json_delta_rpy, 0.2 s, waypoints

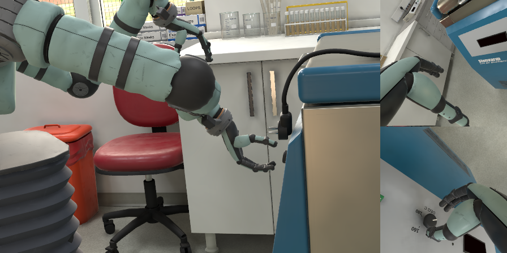R 577 -240 784, 70 -69 -19, 5 32 -95, 43, tips 13 12 105, 18 67 106, 4 67 105. L 560 32 974, 0 0 -100, -100 0 0, 81, tips 13 10 103, 18 -89 104, 3 -89 105. Camera -113 -1188 1147, 46 86 -24, 87 -49 -10

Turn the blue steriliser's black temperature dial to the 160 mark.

{"right": {"position": {"x": 16.3, "y": -15.8, "z": -4.0}, "rotation": {"roll": 0.0, "pitch": -0.1, "yaw": -0.3}, "grip": 0.38, "thumb": {"thumb_x": 0.0, "thumb_y": 5.8, "thumb_z": 0.0}, "index": {"index_x": 0.0, "index_y": -8.3, "index_z": 0.0}, "middle": {"middle_x": 0.0, "middle_y": -7.5, "middle_z": 0.0}}, "left": {"position": {"x": 0.1, "y": -0.2, "z": 0.1}}}
